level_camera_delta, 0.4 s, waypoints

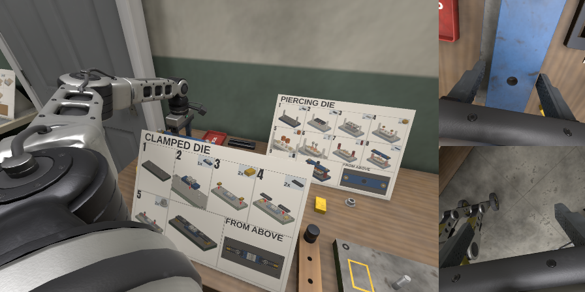R 493 151 -286, 0 100 0, 62 0 -79, 110. L -139 413 616, 0 100 0, -39 0 -92, 70. Base. Head 52 36. Camera 520, 0 58 81, 100 0 0

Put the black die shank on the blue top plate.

R500500500 L536392466497487505500 B500500500 E500500
